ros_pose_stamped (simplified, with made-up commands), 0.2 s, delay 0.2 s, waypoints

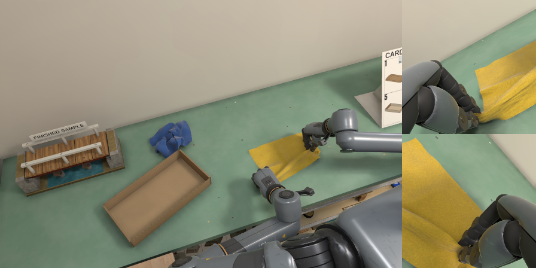R 490 -136 29, -14 -3 -99, 97 17 -14, 0, tips 16 39 124, 24 52 125, 6 50 125, -13 48 121. L 428 92 29, 32 -14 -94, -95 -8 -31, 0, tips 15 -40 124, 24 -52 125, 6 -48 125, -13 -47 121. Camera -50 464 1027, 60 -19 -77, -38 -92 -7
right_pose: {position: {x: 0.4900, y: -0.1362, z: 0.0290}, orientation: {x: -0.641, y: -0.764, z: 0.055, w: 0.045}}
right_gripper: {position: 0.0000}
right_thumb: {thumb_x: 0.0157, thumb_y: 0.0393, thumb_z: 0.1242}
right_index: {index_x: 0.0239, index_y: 0.0520, index_z: 0.1252}
right_middle: {middle_x: 0.0056, middle_y: 0.0505, middle_z: 0.1253}
right_ring: {ring_x: -0.0126, ring_y: 0.0479, ring_z: 0.1211}
left_pose: {position: {x: 0.4284, y: 0.0925, z: 0.0286}, orientation: {x: -0.716, y: 0.675, z: -0.167, w: 0.060}}
left_gripper: {position: 0.0000}
left_thumb: {thumb_x: 0.0154, thumb_y: -0.0405, thumb_z: 0.1240}
left_index: {index_x: 0.0239, index_y: -0.0522, index_z: 0.1255}
left_middle: {middle_x: 0.0056, middle_y: -0.0477, middle_z: 0.1247}
left_ring: {ring_x: -0.0126, ring_y: -0.0474, ring_z: 0.1206}

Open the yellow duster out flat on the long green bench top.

right_pose: {position: {x: 0.4897, y: -0.1362, z: 0.0291}, orientation: {x: -0.641, y: -0.764, z: 0.055, w: 0.045}}
right_gripper: {position: 0.0086}
right_thumb: {thumb_x: 0.0167, thumb_y: 0.0300, thumb_z: 0.1237}
right_index: {index_x: 0.0249, index_y: 0.0638, index_z: 0.1258}
right_middle: {middle_x: 0.0056, middle_y: 0.0631, middle_z: 0.1252}
right_ring: {ring_x: -0.0142, ring_y: 0.0638, ring_z: 0.1212}
left_pose: {position: {x: 0.4287, y: 0.0928, z: 0.0292}, orientation: {x: -0.716, y: 0.675, z: -0.166, w: 0.059}}
left_gripper: {position: 0.0081}
left_thumb: {thumb_x: 0.0169, thumb_y: -0.0299, thumb_z: 0.1230}
left_index: {index_x: 0.0254, index_y: -0.0642, index_z: 0.1255}
left_middle: {middle_x: 0.0056, middle_y: -0.0640, middle_z: 0.1251}
left_ring: {ring_x: -0.0141, ring_y: -0.0638, ring_z: 0.1217}
